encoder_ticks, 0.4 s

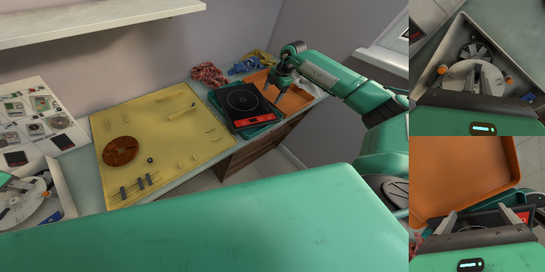R joints 68 61 -65 86 -101 94 108, 619 -469 885, 0 0 -100, -100 -7 0, 100. L joints 62 103 -79 115 -91 73 -14, 364 583 860, 1 0 -100, -46 -89 0, 13. Torso joints 583. Base. Camera 123 -13 1361, 54 -11 -83, -20 -98 0
2817,2743,1308,3028,901,3118,3280,100,2756,3215,1152,3357,1009,2874,1884,13,583,0,0,2048

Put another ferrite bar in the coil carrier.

2817,2743,1308,3028,901,3119,3280,100,2753,3213,1148,3355,1006,2869,1885,0,583,0,0,2048
